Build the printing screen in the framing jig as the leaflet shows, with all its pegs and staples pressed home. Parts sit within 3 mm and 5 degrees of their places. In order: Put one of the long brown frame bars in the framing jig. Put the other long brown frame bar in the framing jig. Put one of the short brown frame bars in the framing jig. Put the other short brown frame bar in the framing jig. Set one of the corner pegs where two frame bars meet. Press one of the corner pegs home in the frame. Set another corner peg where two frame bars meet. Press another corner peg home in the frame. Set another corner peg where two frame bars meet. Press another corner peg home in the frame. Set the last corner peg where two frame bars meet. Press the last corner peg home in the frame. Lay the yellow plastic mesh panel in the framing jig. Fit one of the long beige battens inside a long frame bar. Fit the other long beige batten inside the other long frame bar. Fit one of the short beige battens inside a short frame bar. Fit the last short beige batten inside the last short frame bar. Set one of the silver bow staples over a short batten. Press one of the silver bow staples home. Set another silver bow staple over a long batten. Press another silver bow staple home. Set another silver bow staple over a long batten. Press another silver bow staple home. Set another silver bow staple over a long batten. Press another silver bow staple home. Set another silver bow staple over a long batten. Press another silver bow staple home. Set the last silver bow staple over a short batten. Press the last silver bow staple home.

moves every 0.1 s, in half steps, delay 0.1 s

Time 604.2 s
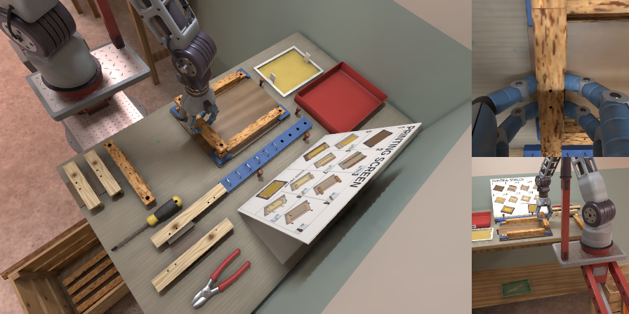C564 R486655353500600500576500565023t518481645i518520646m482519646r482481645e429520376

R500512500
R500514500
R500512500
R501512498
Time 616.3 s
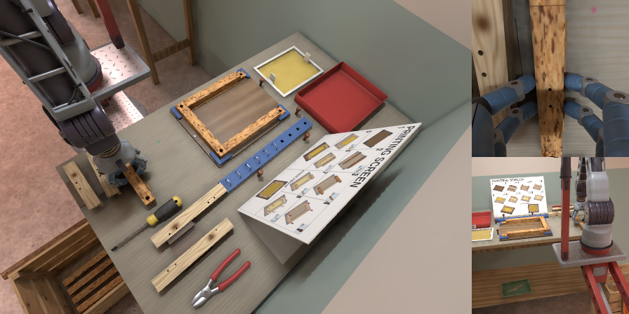C564 R436666315500600500576500564033t519476645i518524646m482524646r482475646e411520352

Rt500499501i500502501
Rt500498501i500502501m500502501r500498501
hold
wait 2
R495500504
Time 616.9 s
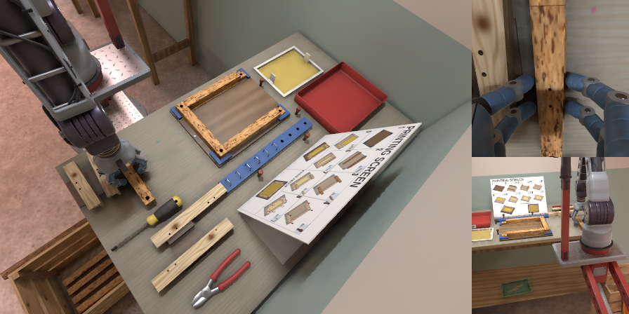C564 R436666315500600500576500564036t519474646i518526646m482526647r482474647e411520352

R493500510
R490500511
R493500510
R495500506
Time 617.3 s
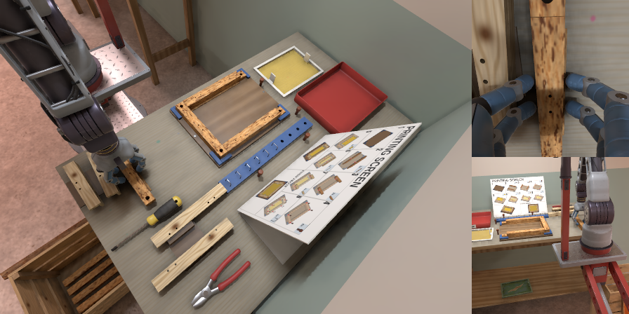C564 R434666317500600500576500564036t519474646i518526646m482526647r482474647e410520353

hold
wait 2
Rt500503500i500497500m500496500r500504500
Rt500504500i500496500m500494500r500505500
Rt500504500i500496500r500506500
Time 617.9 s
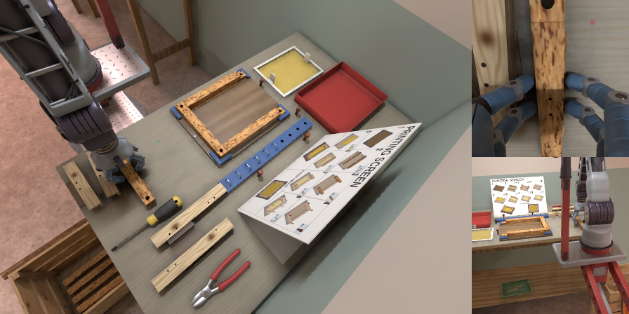C564 R434666317500600500576500565033t519475646i518524646m482524647r482476647e410520353

Rt500504501i500496501m500494500r500506500
Rt500504500i500496500m500499499r500501499
Rt500505498i500491497m500490496r500510496
Rt500518492i500473488m500471487r500529487
Rt500529485i500459476m500458476r500542476
